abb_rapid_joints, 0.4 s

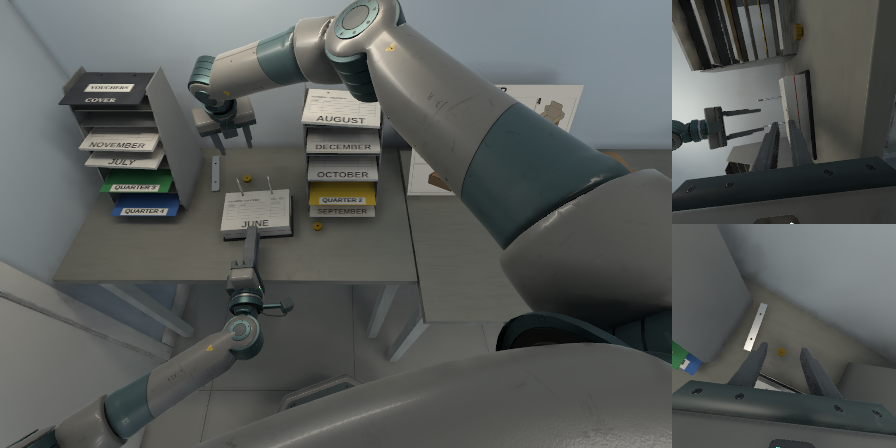R joints 91 -2 -120 54 -91 53 -122, 817 34 142, 37 2 -93, 6 -100 1, 61. L joints 19 28 -74 107 -60 -59 2, 576 45 63, 97 -22 -10, -10 2 -99, 18. Torso joints 743. Base. Camera 123 -21 716, 53 -18 -83, -31 -95 0
T_ROB_R: MoveAbsJ [91.1,-1.8,-120.4,54.2,-91.0,53.1,-121.5], vmax, fine, tool0;
T_ROB_R: g_MoveTo 60.8;
T_ROB_L: MoveAbsJ [19.1,28.1,-74.3,106.7,-60.2,-59.2,2.2], vmax, fine, tool0;
T_ROB_L: g_MoveTo 17.5;
Set_torso [742.8];
Set_base [0.0,0.0,0.0];

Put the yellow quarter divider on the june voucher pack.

T_ROB_R: MoveAbsJ [91.2,-1.8,-120.4,54.3,-90.9,53.2,-121.5], vmax, fine, tool0;
T_ROB_L: MoveAbsJ [18.5,18.5,-76.8,103.3,-62.0,-61.5,-2.4], vmax, fine, tool0;
T_ROB_L: g_MoveTo 15.9;
Set_torso [741.8];
Set_base [0.0,-0.1,0.0];
